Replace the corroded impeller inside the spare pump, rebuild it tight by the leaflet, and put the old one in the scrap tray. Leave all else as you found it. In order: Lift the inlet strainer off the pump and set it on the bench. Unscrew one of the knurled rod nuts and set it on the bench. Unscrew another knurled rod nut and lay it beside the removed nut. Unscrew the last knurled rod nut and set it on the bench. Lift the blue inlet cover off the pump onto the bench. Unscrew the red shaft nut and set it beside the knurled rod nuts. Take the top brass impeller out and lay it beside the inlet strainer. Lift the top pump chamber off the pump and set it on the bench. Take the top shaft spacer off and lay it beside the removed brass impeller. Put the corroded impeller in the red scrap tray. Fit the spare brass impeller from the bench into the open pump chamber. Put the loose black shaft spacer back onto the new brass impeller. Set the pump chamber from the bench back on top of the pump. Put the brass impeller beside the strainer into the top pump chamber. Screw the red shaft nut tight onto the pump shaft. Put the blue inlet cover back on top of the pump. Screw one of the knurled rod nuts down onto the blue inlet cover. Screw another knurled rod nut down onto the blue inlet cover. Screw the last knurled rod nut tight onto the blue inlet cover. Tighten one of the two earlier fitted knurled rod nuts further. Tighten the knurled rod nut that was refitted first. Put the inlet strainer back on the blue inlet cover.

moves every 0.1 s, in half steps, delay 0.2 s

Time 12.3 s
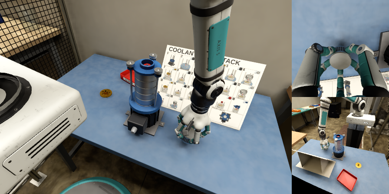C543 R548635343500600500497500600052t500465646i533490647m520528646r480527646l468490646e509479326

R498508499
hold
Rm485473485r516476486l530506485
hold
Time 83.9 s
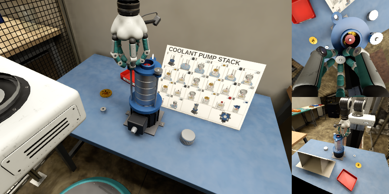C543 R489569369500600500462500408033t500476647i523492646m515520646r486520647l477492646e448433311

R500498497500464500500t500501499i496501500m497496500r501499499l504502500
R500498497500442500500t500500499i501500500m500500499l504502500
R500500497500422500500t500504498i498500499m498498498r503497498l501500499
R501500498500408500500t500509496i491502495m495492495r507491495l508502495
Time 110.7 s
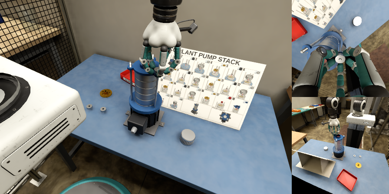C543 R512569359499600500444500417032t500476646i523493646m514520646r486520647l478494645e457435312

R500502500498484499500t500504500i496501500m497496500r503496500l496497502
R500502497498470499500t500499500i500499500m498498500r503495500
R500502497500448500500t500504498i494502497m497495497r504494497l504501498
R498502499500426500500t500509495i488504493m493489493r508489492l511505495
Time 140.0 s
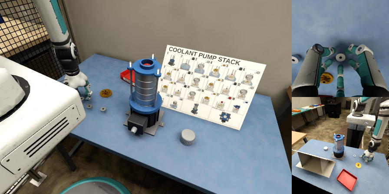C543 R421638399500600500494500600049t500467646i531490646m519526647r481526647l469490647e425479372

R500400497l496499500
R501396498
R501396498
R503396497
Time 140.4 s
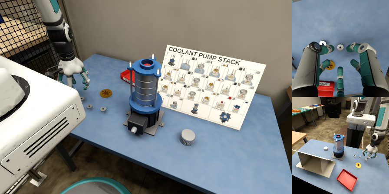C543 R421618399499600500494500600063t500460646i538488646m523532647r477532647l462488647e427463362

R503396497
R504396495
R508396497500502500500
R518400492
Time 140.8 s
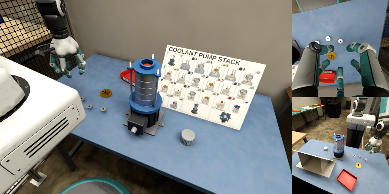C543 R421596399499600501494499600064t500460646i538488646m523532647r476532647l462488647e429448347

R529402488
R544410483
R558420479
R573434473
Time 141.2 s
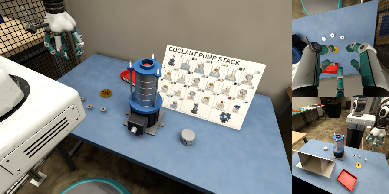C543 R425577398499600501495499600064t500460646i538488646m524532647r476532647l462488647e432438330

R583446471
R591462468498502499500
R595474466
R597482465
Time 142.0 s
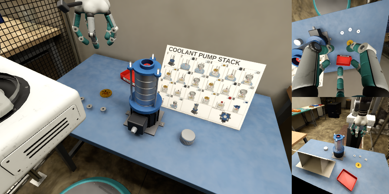C543 R460557385499600500496499600064t500460646i538488646m524532647r476532647l462488647e440431308

R599488464
R599490464
R598492466
R590498469498502499500
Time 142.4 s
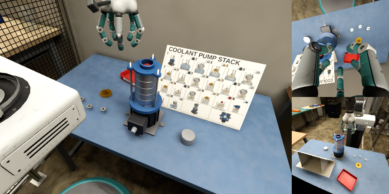C543 R484554377499600501496499600064t500460646i538488646m524532647r476532647l462488647e443431306

R576506473
R548516484
R519522493
R504516495
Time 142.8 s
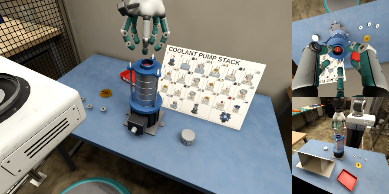C543 R502555371499600500496500600064t500460646i538488646m524532647r476532647l462488647e448432308

R500504497
R501498498501500498500
hold
hold
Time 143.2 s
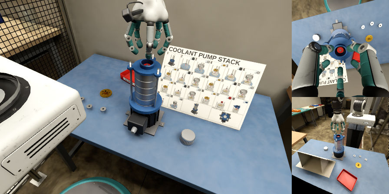C543 R503557371499600500496500600064t500460646i538488646m524532647r476532647l462488647e450433310

R498500499
hold
hold
hold
R500512497
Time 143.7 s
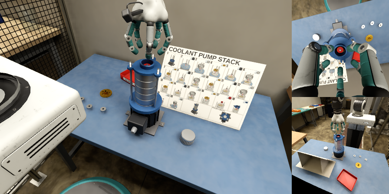C543 R503557371500600500496500600064t500460646i538488646m524532647r476532647l462488647e450433310

R500526497
R500540500
R500546500
R500542497
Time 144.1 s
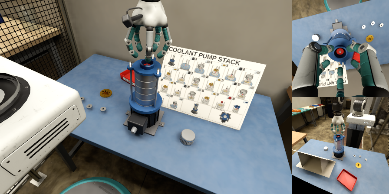C543 R503560371500600500496500600064t500460646i538488646m524532647r476532647l462488647e451433311

R500528497t500501500i499500500m499499500r501499500l502500500
R500514497t500504500i495501500m497496500r503496500l505501500
R500506497
Rt500504500i496502500m497496500r503496500l505502500
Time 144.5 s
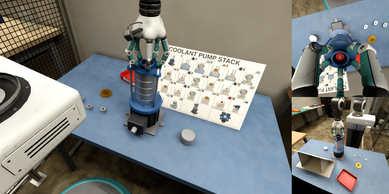C543 R503569371500600500496500600063t500460646i537488646m523532647r477532647l463488647e455435316

Rt500504500i496502500m497496500r503496500l505502500
Rt500504500i496502500m497496500r503496500l505502500
Rt500504500i495501500m497496500r503496500l505502500
Rt500499500i495501500m499499500r503496500l505501500
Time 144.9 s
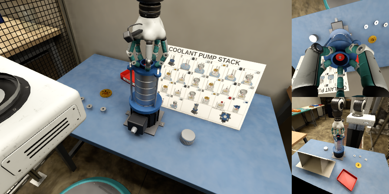C543 R503570371500600500496500600051t500466646i532490647m520527647r480527647l468490647e456435317

Rt500502499i496501498m497496498r503497498l504501498
Rt500509497i488504495m492489495r508490495l513504495
Rt500515494i480506490m487482490r513483490l521506490
Rt500516494i478507489m486481489r514481489l523507489
hold
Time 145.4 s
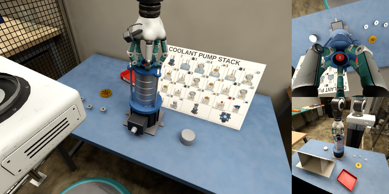C543 R503570371500600500496500600046t500468646i529490646m518525647r482524646l470491646e456435317

R500494497
R500482497
R500464497
R500448497
R512442492
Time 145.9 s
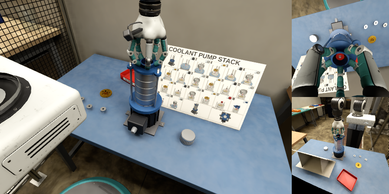C543 R503568371500600500496500600045t500468646i529490646m518524646r483524646l471491646e455435316

R534438485
R562454477
R586480468
R598500463
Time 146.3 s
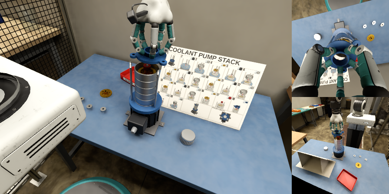C543 R508556369500600501496499600045t500468646i529490646m518524646r483524646l471491646e451433310

R601504463
R601504463
R599504462
R598506460
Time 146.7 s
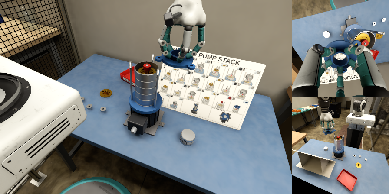C543 R526556363499600501496499600045t500468646i529490646m518524646r483524646l471491646e460435312

R598506463
R597512465t500515493i479508490l522506489
R594520465
R588536465
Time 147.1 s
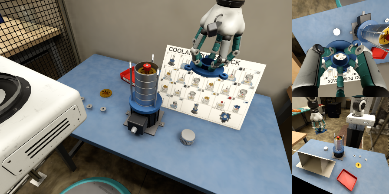C543 R551559354499600501496499600045t500468646i529490646m518524646r483524646l471491646e473441314

R580552469
R568568474
R551580481
R535590488
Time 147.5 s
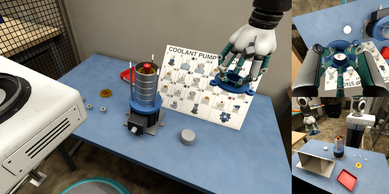C543 R568567348499600500496500600045t500468646i529491646m518524646r483524646l471491646e488450315

R521596491
R508600497
R498602499
R494602500
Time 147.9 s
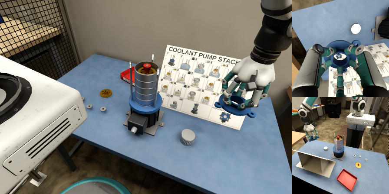C543 R577590344499600500496500600045t500468646i529491646m518524646r483524646l471491646e501463317

R494600500
R496600502
R496600502
R494596500
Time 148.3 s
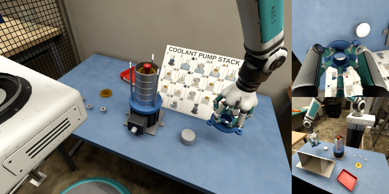C543 R577613344499600500496500600045t500468646i529491646m518524646r483524646l471491646e509476320

R496584499
R497564500
R497540500
R497524500
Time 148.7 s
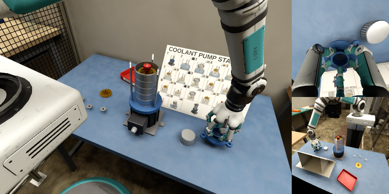C543 R577634344499600500496500600045t500468646i529491646m518524646r483524646l471491646e515491322

R497516500
R497510500
hold
hold
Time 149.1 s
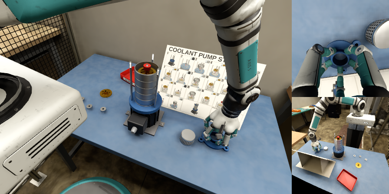C543 R577640344499600500496500600045t500468646i529491646m518524646r483524646l471491646e517497323

R498500499500504500500t500508497i489505496m493490495r507491495l512503496
R498500499500506500500t500500501i499500500m500499500r500499500l501500500
Rt500499500i501500500m500501500r499500500l499500500
R497502500500502500500r499500500l499499500
Rt500499500m500501500r499500500
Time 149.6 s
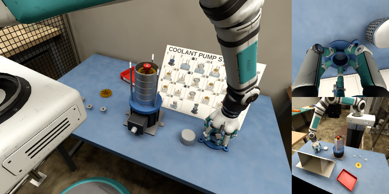C543 R577640344500600500499500600046t500468646i530490647m519525647r483525646l470491646e517498323

Rt500499500i501500500m500501500r499501500l499499500
Rt500495500i505499500m502505500r496504500l495498500
Rt500490500i510498500m506510500r492510500l490496500
Rt500487500i513497500m508513500r490513500l486495500
R497500497t500488500i513497500m508512500r491513500l487495500
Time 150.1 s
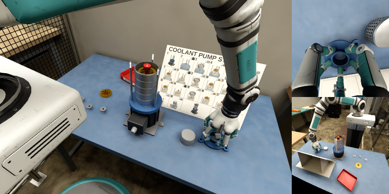C543 R577640345500600500499500600053t500464646i533489646m520527646r481527646l467490646e517498323

R497490497t500491500i510497500m506509500r493510500l490496500
R497478497t500499500i503499500m502503500r498504500l496498500
R497466497500506500500t500507500i493502500m496494500r504495500l506502500
R496460499500514500500t500512500i489503500m494491500r507491500l510504500
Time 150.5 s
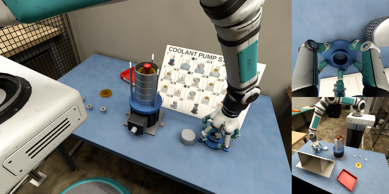C543 R577639345500600500499500600081t500451646i545486646m528539646r471539646l455485646e517497323

R497444500500530500500t500512500i489503500m494490500r507491500l511504500
R497426500500548500500t500511500i490503500m494491500r506491500l510503500
R498406499500562500500t500510500i490503500m494491500r506491500l510503500
R498394499500570500500t500511500i489503500m493491500r506491500l511503500
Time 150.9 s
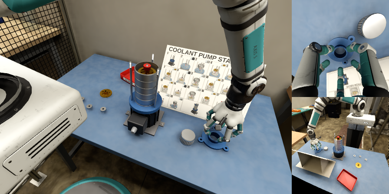C543 R577629344500600500516500599061t500462647i536488646m523531646r477532646l463488646e515490322

R498390499499574502500t500505500i495501500m496495500r506491500l509503500
R497390500499576502500t500505500i495502500m497496500r503496500l504502500
R497390500500576500500t500501500i499501500m499499500
R493390499502578501500t500505498i494502498m496495498r503496498l504502498
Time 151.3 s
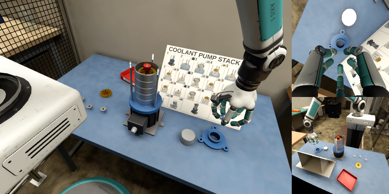C543 R577606344500600500564500577039t500473647i527491647m516523647r484522647l474491646e509475320

R485390503500584503500t500501500i499500500m500499500r501500500l500500501
R475394508499588502500t500502499i497501499m498498499r502498499l502500499
R459402514500592500500t500506498i490503496m494492496r506492496l510503496
R445412518500596500500t500499501i501500501m500501501r499501501l500500501
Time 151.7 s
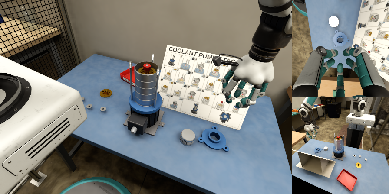C543 R575583345500600500597500526033t500476646i523492646m514520646r486520646l476493646e499461317

R429428524499596502500t500501500i498501500m499498500r501498500l502501500
R418444527500594503500t500496501i505498502m503504502r497504502l496498502
R410458531502590501500t500498501i503499501m502502501
R403470533500586500500
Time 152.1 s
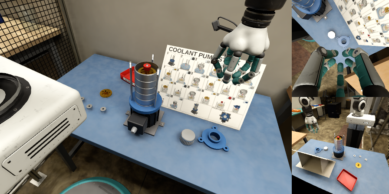C543 R562565350500600500590500456028t500477646i520494646m513518646r487518645l479493646e486449315

R398480536500582500500r499501501
R396486535502580501500
R396490535500578503500
R398490536500578503500
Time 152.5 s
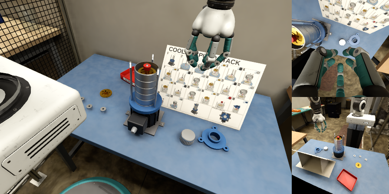C543 R544560356501600500553499415033t500475647i523493646m514519646r486520646l477492646e471440314

R398490536502578501500
R397488533502576501500
R406494530502572501500
R417502526499564502500
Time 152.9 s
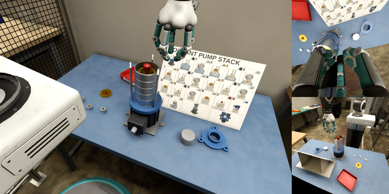C543 R519558366500600500490500401033t500475647i523493646m514520646r485520647l477492646e458435312

R442512518499544502500
R474520509502522501500
R493520502
hold
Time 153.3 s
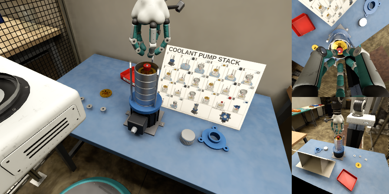C543 R504558371501600499454500411033t500475647i523492646m514520646r485520647l477492646e451433311

R500500497
hold
hold
hold
hold
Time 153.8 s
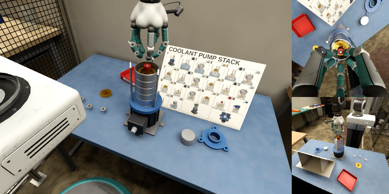C543 R503561371500600500451500413033t500475647i523492646m514520646r485520647l477492646e452433312

hold
R500506497
R500516497
R501530496
R501538496500502500500
R500536497
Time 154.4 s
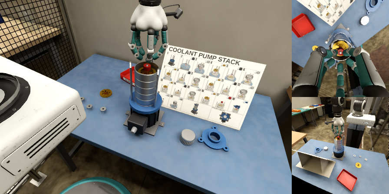C543 R503563371500600500451500413033t500475647i523492646m514520646r485520647l477492646e452434313

R501530498500500500500
R501522498
R500516497t500502500i499500500m499499500r501498500l501501500
R500508497t500506500i496501500m497496500r503496500l504502500
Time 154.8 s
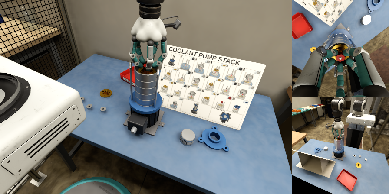C543 R503571371500600500450500413033t500475647i523492646m514520646r485520647l477492646e456436317

R500504497r503496500
R500502497t500506500i496502500m497496500r503496500l504501500
Rt500506500i495502500m497496500r503495500l504501500
Rt500500499m497496500r502497499l504501500
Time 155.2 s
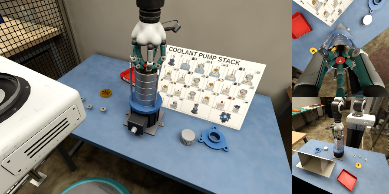C543 R503573371500600500450500413024t500480647i520493646m512516647r488517647l480494646e458436318

Rt500500499i495501500m500500499r500500499l499500500
Rt500507497i495502497m496495497r505494496l505502497
Rt500512495i490504494m493491494r508490494l511504494
R498498499500498500500r508489494
R500498497500486500500i490503494m493491494
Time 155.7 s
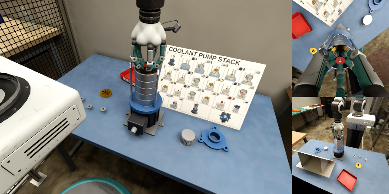C543 R503573371500600500450500413022t500481647i517494647m511515647r488516647l481494647e458436319

R500498497500470500500l510502495
R500498497500448500500l510503495
R500498497500426500500
R500498497500410500500
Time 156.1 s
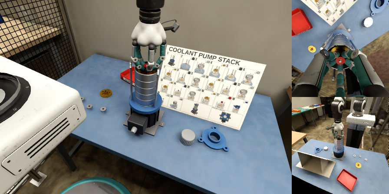C543 R503574371500600500460500408020t500483647i517495646m510515646r489515647l483494646e458436319

R498498496500400500500t500511495i489502494m494489494r510489493l511505494
R498498496502396501500t500512494i487502493m493487493r511488492l512506493
R500498497502394501500t500513493i485503492m493486492r511487491l514507492
R500498497500394500500
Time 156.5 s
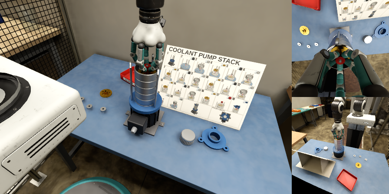C543 R503574371500600500523500403020t500482647i517495646m510515646r489514647l483494646e458436319

R500498497500394500500
R500498497500394500500
R500498497500394500500
R500498497500394500500
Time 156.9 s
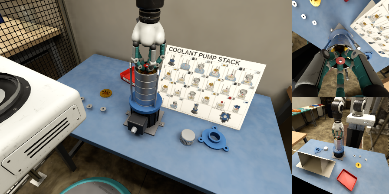C543 R503574371500600500586500448019t500483647i517495646m511514646r489515647l483495646e458436319

R500498497502394501500
R500498497502394501500
R500498497500394500500
R500498497500394500500
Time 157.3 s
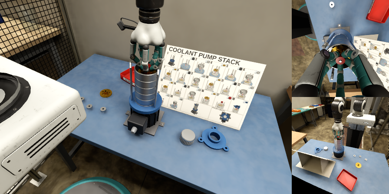C543 R503573371500600500597500525019t500483647i517495646m511514646r489515647l483495646e458436318

R500498497500394500500
R500498497500394500500
R500498497500394500500
R500498497500396500500
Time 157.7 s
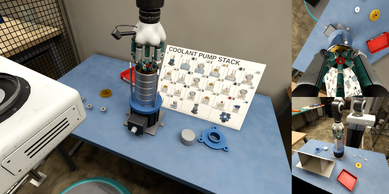C543 R503573371500600500550500587019t500483647i517495646m511514646r489515647l483495646e458436318

R500498497500396500500
R500498497502394501500
R500498497502394501500
R500498497500394500500
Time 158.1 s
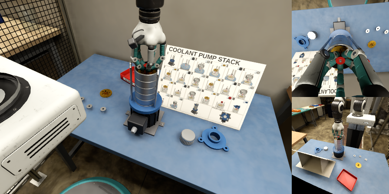C543 R503573371500600500473500596019t500483647i517495646m511514646r489515647l483495646e457436318

R500498497500394500500
R500498497500394500500
R500498497500394500500
R500498497500394500500i485503491m491487491l513505492
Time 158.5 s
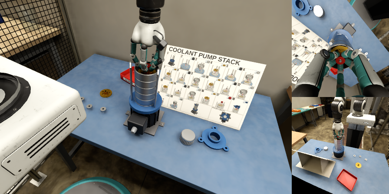C543 R503573371500600500412500548019t500483647i517495646m511514646r489515647l483495646e458436318

R500498497500402500500
R500498497503414500500t500510495i487502493m492489493r509489493l512504494
R500498497503434500500t500504498i495501497m497495497r504495497l505502497
R500498497500454500500t500499500i501500500m501500500r500501500l500501500
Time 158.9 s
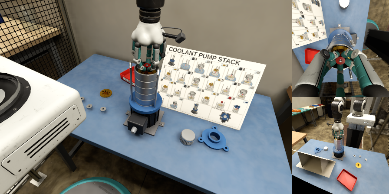C543 R503573371500600499404500473019t500483647i517495646m510515646r489515647l483494646e458436319

R500498497500474500500m501500500l499500500
Rm501500500r500501500
Rt500500499i500499500m501500500l499500500
Rt500498500i502499500m501502500r499502500l498500500
